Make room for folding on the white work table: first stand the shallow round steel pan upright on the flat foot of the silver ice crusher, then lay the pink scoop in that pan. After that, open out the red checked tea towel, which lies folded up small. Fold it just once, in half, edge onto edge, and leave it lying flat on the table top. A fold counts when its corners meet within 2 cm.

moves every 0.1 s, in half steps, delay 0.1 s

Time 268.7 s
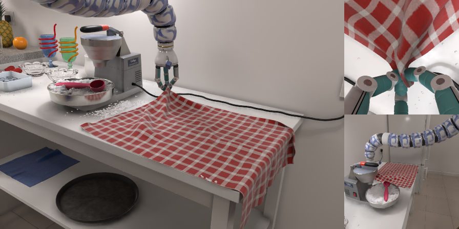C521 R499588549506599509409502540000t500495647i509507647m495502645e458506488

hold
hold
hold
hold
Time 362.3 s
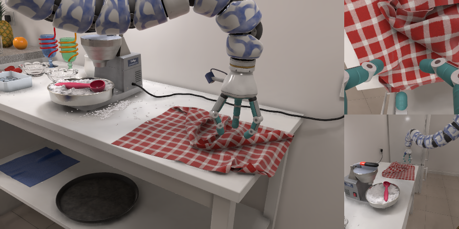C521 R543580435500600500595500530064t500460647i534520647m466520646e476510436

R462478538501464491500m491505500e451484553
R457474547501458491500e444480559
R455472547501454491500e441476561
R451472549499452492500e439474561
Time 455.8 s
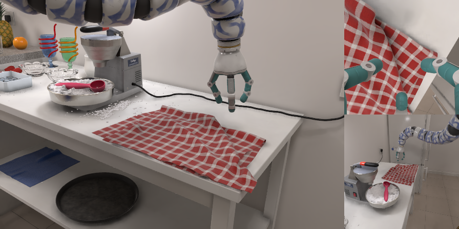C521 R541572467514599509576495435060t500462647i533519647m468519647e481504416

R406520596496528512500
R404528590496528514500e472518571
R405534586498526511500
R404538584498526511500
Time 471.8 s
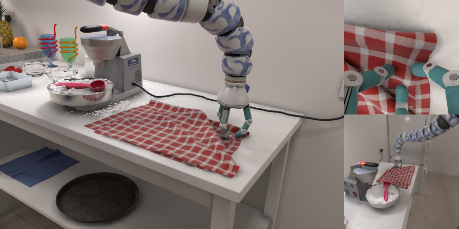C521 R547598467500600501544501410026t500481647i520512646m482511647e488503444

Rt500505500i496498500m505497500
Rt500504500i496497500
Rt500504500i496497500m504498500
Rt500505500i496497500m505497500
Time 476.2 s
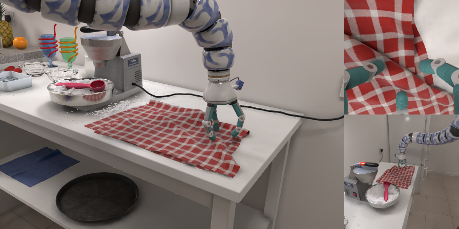C521 R538592455512599496521493402055t500465646i531518646m470518646e478508418

R483500481501512496500e488512472
R481500481501510496500e487518475
Re492514482
R491498493499504498500
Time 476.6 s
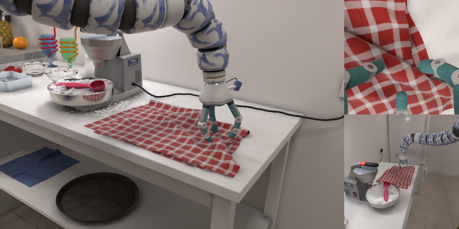C521 R536592453515599495515493401055t500465646i531518646m470518646e475510413

hold
hold
hold
hold
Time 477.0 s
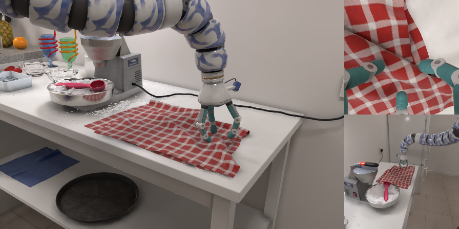C521 R535592452515599495514492401055t500465646i531518646m470518646e475510413

hold
R510486503
R521478505500498500500
R537476508500496500500
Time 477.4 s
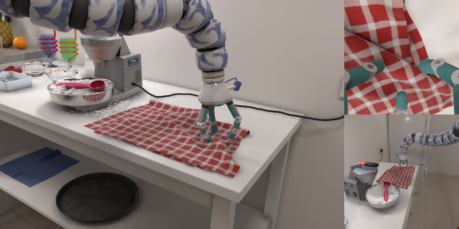C521 R537591453515599495514492401055t500465646i531518646m470518646e476509414

R548482511500492500500
R557492512500490500500
R560494515499488498500
R556498515499488498500
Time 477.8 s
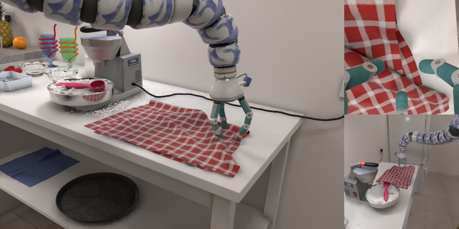C521 R546589454514599495519493402055t500465646i531518646m470518646e481507422

R547500513499488498500
R531500510
hold
R503498501499498498500
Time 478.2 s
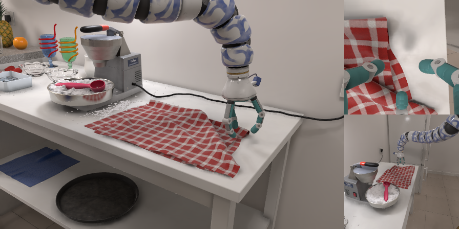C521 R552590456515599496524493403055t500465646i531518646m470518646e484505429

hold
hold
hold
hold
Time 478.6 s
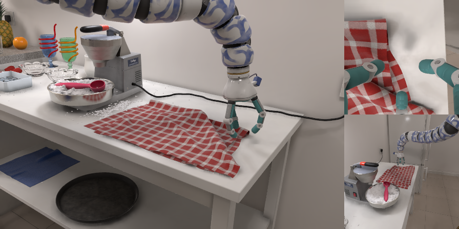C521 R553590456515599496524492403055t500465646i531518646m470518646e484505429

hold
hold
hold
hold
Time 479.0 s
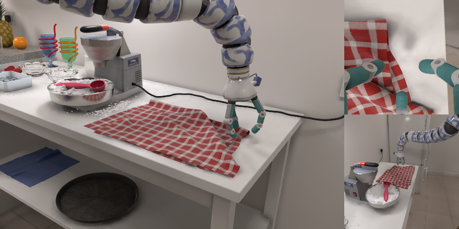C521 R553590456515599496524492403055t500465646i531518646m470518646e484505429

hold
hold
hold
hold
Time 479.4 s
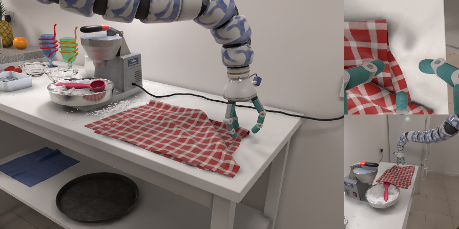C521 R553590456515599496524492403055t500465646i531518646m470518646e484505429

hold
hold
hold
hold
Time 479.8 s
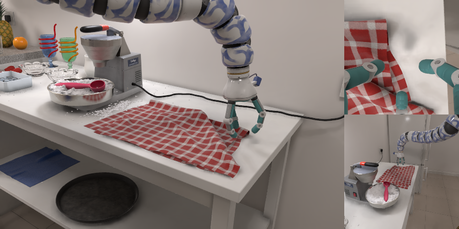C521 R553590456515599496524492403055t500465646i531518646m470518646e484505429

hold
hold
hold
hold
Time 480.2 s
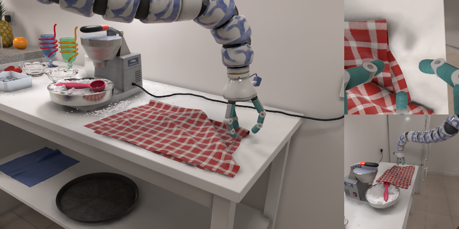C521 R553590456515599496524492403055t500465646i531518646m470518646e484505429

hold
hold
hold
R496502501501496497500t500504500i496498500m504497500
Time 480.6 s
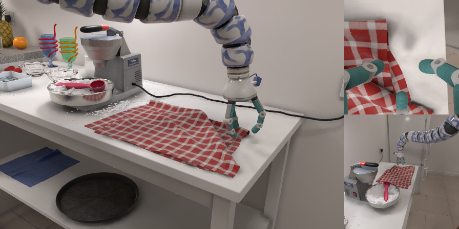C521 R553590456515599496525492403054t500465646i530518646m470518646e484505429

R495506504502490495500
R496510506502486495500t500504500m504498500
R496510506502484495500t500504500i497498500m503498500
R498512505504484494500t500503499i497498499m504498499
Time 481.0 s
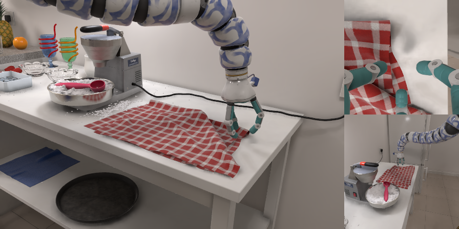C521 R552591458518598498532493405043t500471646i526515646m475515646e482507428

R498512505504484492500t500511496i486491494m515492494
R498516505504488492500t500503499i496497499m504497499
R498520505502490495500t500509498i489494497m511494496
R497524503t500495503i506504504m493504504
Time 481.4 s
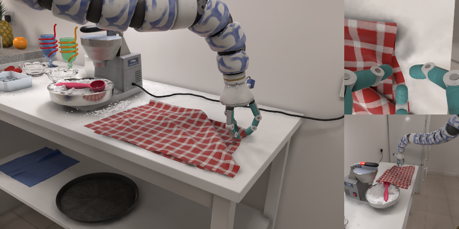C521 R553594458521598501537493407026t500478644i518510643m483510644e481510425

R496524501m492504503
R496518499
Rm496502501
hold
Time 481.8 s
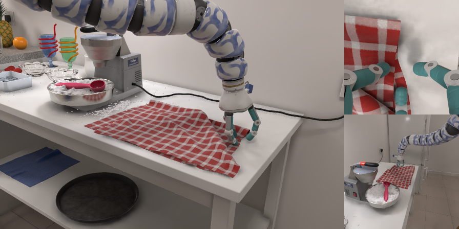C521 R552597459521598502538493408038t500473647i524514647m477513646e480511426

hold
R503500501500508500500t500490500i509505500m489507501
R506498504497516499500t500477500i519511500m475515500
R509498507497518499500t500471499i520512500m469518499
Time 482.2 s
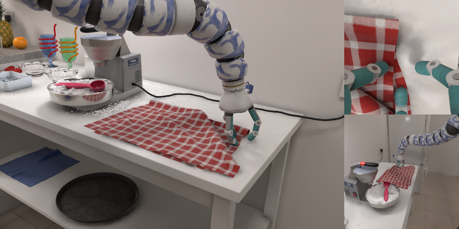C521 R553597459521598501535493407056t500462647i532518647m471517646e481511428

R507500508497516499500t500476498m470517498
R508500506500514500500m475513497
R506502504500514500500t500501500m481509498
R506502504500514500500i499499499m495501501
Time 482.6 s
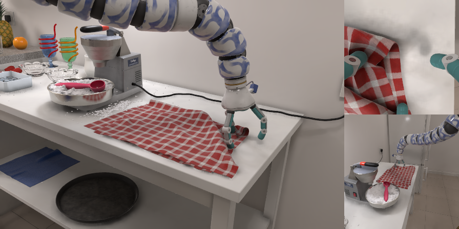C521 R555597460521598498527492404102t500440645i545526647m445533644e482509434

R506500504499514498500t500511501i490494499m515490503
R506500504501514497500t500517500i481489497m528482501
R508500504501514497500t500521498i475485494m536478496
R508500504501514497500t500517497m526484495
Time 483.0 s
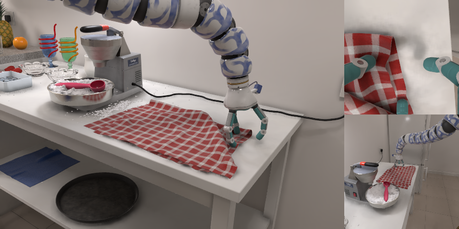C521 R556597460520598496520492402057t500459646i528516644m468519645e483507439

R508496504499514498500t500512498i489494498m514491497
R508494504499512498500i497498501m504497501
R507496502500512500500t500485503i522513505m480511505
R506498500500512500500t500477503i528516505m473515505
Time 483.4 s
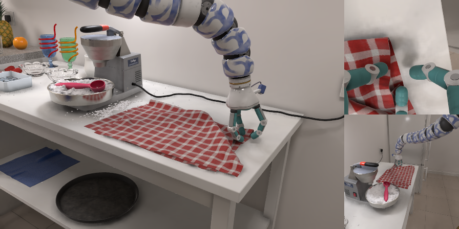C521 R558597460520598494512492401042t500467645i523513644m477513644e484504444

R507496502500512500500t500480502m476514503
Rt500489500m479512501
Rt500497500m483509500
R496502495m485507500
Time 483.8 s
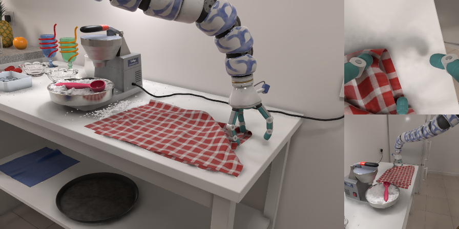C521 R559596461520598493507492401089t500447647i545526647m455527646e486501448

R496502495499502498500m487505500
R497502497
Rm492502500
Rm494501500
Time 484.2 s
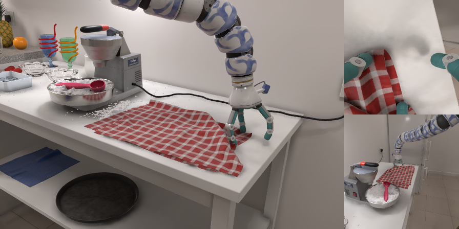C521 R559596461520598492507491401093t500447647i546526647m450530646e486501449

Rm495500501
Rm496499501
Rm497498501
Rm498498501
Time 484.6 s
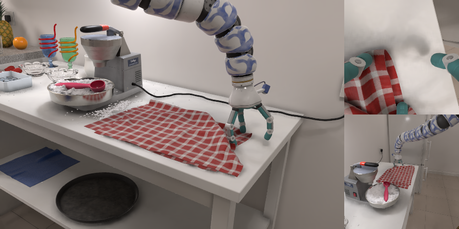C521 R559596461519598492507491401093t500447647i546526647m450530646e486501449

Rm498497501
Rm499497501
hold
Rm500496501
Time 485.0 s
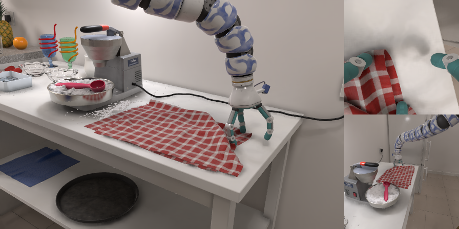C521 R559596461519598492507491401093t500447647i546526647m451529646e486501449

hold
Rm501495501
hold
Rm502495501
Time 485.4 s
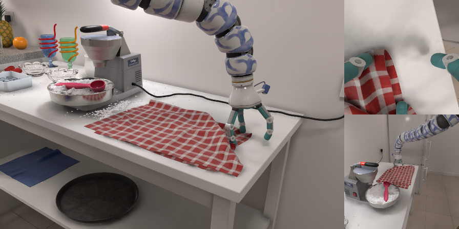C521 R559596460519598492507490401092t500447647i546526647m451528646e486501449

hold
Rm503494501
hold
Rm503494501
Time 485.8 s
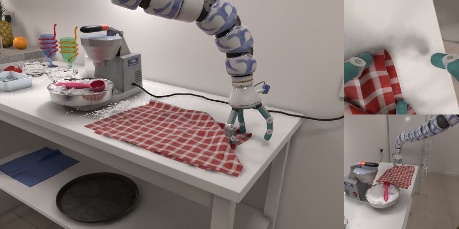C521 R559596460519598492507490401091t500447647i546526647m452527647e486501449

Rm503494501
Rm503495501
hold
hold
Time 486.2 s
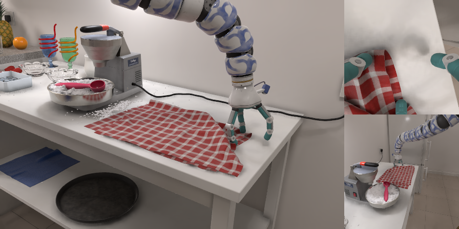C521 R559596460519598492507490401090t500447647i546526647m454526647e486501449

hold
hold
hold
Rm502496500
